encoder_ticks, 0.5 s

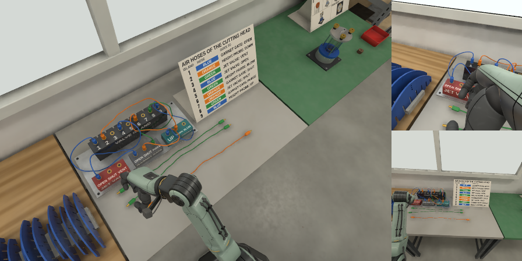R joints -12 19 117 19 -94 24, 612 231 134, -5 48 -88, 99 11 0, 31, tips 21 21 131, 22 91 132, 8 53 89, -13 48 80. Torso joints 614. Base. Camera 384 187 948, 36 -30 -88, -52 -85 7
1910,2265,3380,2261,984,2320,31,21,21,131,22,91,132,8,53,89,-13,48,80,614,0,0,2048

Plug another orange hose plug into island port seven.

1963,2146,3383,2243,1070,2259,32,22,21,131,22,91,132,8,53,89,-13,48,80,614,0,0,2048
